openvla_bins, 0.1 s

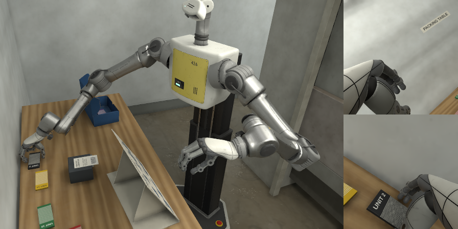R -725 230 1503, -5 87 50, -94 12 -32, 65, tips 12 10 134, 26 91 135, 7 92 135, -11 44 71. L 51 157 868, -67 69 28, 72 52 45, 34, tips 15 -26 134, 25 -76 136, 6 -76 135, -11 -76 131. Base. Camera 1009, 5 -86 -50

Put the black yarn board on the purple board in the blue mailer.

128 129 129 128 128 128 162 128 128 128 128 128 128 128 128 128 128 128 128 128 128 128 128 128 128 84 128 128 128 128 128 128 128 128 128 128 128 128 128 128 128
